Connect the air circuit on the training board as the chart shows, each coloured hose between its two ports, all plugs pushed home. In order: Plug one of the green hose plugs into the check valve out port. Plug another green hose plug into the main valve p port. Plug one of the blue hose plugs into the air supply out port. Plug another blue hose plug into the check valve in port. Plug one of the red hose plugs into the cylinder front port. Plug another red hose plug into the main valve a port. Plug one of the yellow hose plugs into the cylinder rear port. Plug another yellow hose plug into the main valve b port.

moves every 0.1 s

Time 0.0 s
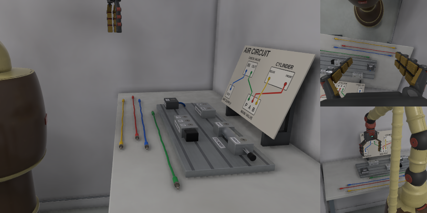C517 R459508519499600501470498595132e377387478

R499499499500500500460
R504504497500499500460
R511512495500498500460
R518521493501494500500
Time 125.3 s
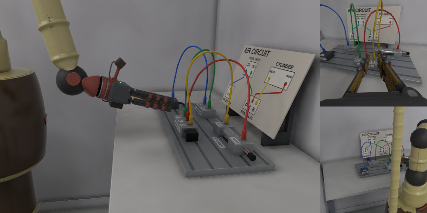C517 R504558438590534528531497405026e405442439

R479467492495499514500
R483472494496500510500
R487480496498500506500
R493489499499499503500
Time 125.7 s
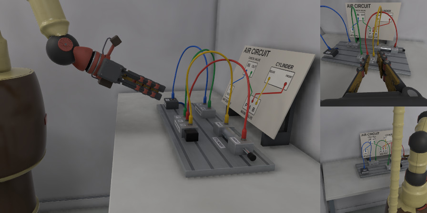C517 R498549436585545526531497405026e395426443

hold
hold
hold
hold
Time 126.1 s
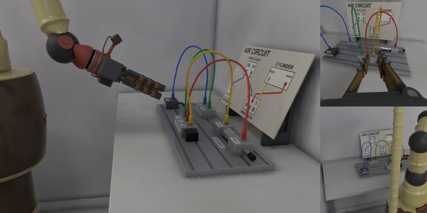C517 R498548436584546527532497405026e395425443

hold
hold
hold
hold
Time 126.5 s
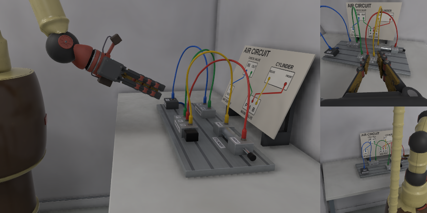C517 R498548436584546527532497405026e395425443

hold
hold
hold
hold
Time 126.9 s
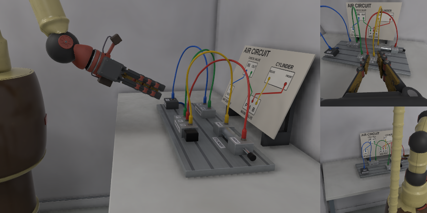C517 R498548436584546527532497405026e395425443

done
